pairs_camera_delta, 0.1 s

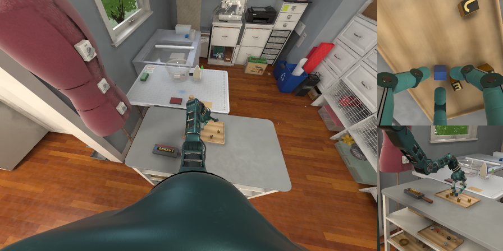R 91 -2 885, 0 57 82, -89 38 -26, 32, tips 0 -26 152, 22 13 152, -19 11 153. Base. Camera 1499, 0 -58 -82

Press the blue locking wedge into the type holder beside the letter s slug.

position x=+0 y=+0 z=+0 grip=-3 thumb thumb_x=+0 thumb_y=+4 thumb_z=+1 index index_x=-3 index_y=-2 index_z=+1 middle middle_x=+0 middle_y=+0 middle_z=+0 | base forward=+0 left=+0 turn_left=+0.0
